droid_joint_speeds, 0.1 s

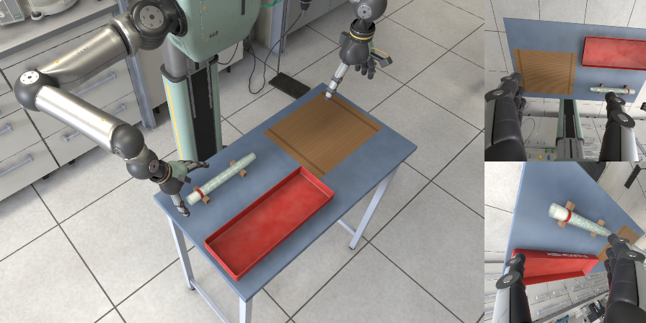R joints 53 88 -57 113 -71 22 -4, 412 -372 144, 6 49 -87, -53 76 39, 126, tips 0 -75 145, 23 74 147, 0 74 147, -23 74 147. L joints 139 12 -125 88 -71 48 -111, 547 86 373, 0 0 -100, 0 -100 0, 126, tips 0 76 145, 23 -74 147, 0 -74 147, -23 -74 147. Torso joints 785. Base. Camera 987 -681 1112, -46 40 -80, 65 76 0

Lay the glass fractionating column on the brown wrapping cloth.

[1.21, -0.40, -1.27, 0.09, 0.10, -0.07, -0.27, 0.00, 0.000, 0.000, 0.000, 0.000, 0.000, 0.000, 0.000, 0.000, 0.000, 0.000, 0.000, 0.000, -0.01, 0.00, 0.00, 0.00, -0.01, -0.01, -0.01, 0.00, 0.000, 0.000, 0.000, 0.000, 0.000, 0.000, 0.000, 0.000, 0.000, 0.000, 0.000, 0.000, 0.001, 0.000, 0.000, 0.00]
